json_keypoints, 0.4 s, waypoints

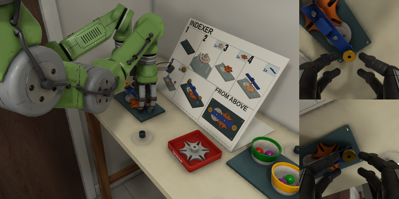R 466 41 58, -7 3 -100, -40 -92 0, 35, tips 19 -25 146, 18 26 146, -18 25 147, -18 -25 147. L 494 198 59, 9 11 -99, -77 63 0, 36, tips 19 26 147, 18 -26 147, -18 -25 147, -18 25 146. Base. Camera 63 -575 569, 47 68 -56, 82 -58 -1
{"right": {"points": [475.0, 37.8, 177.9, 477.1, 66.6, 58.3, 455.3, 16.3, 58.3], "thumb": [19.0, -25.1, 146.5], "index": [18.4, 25.7, 146.5], "middle": [-18.4, 25.1, 146.7], "ring": [-18.4, -25.0, 146.7]}, "left": {"points": [483.4, 185.4, 178.1, 472.5, 215.6, 59.2, 515.5, 180.5, 59.3], "thumb": [18.7, 25.8, 146.6], "index": [18.4, -25.7, 146.7], "middle": [-18.4, -25.2, 146.6], "ring": [-18.4, 25.0, 146.4]}, "base": [0.0, 0.0, 0.000]}

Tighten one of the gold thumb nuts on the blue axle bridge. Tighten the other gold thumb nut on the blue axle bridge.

{"right": {"points": [475.1, 37.8, 178.0, 473.8, 67.1, 58.4, 457.8, 13.4, 58.5], "index": [18.4, 25.8, 146.4], "middle": [-18.4, 24.3, 146.1], "ring": [-18.4, -24.3, 146.0]}, "left": {"points": [484.4, 184.8, 178.0, 469.9, 213.7, 59.1, 516.8, 183.5, 59.1], "index": [18.4, -26.2, 146.6], "middle": [-18.4, -24.8, 146.9], "ring": [-18.4, 25.3, 146.4]}, "base": [-0.4, 0.2, 0.000]}
